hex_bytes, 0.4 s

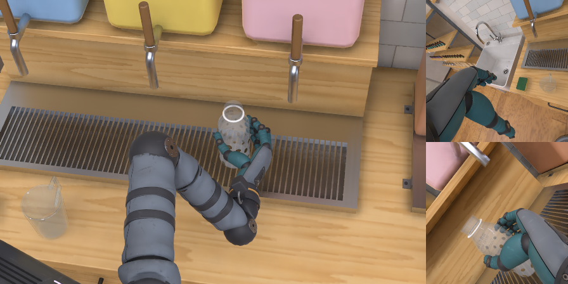R -19 1126 862, -50 1 87, 87 0 50, 57, tips 16 12 125, 21 84 125, 4 84 125, -12 84 122, -27 87 109. L -448 796 566, 0 100 0, 57 0 -82, 96, tips 15 12 123, 21 -106 124, 4 -106 125, -13 -107 122, -28 -104 102. Camera 1257, -4 80 59, 100 5 0

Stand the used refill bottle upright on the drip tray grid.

7CA7FE7FC8028078138D8800800800800800800800800800800800800800800800800800800800800800000800800800800800800800800800800800800800800800
